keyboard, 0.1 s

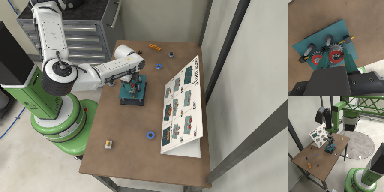R -118 817 622, 0 100 0, -37 0 -93, 39. Base. Camera 935, -5 83 56, 100 6 0

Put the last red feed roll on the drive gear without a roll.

> f2 x9
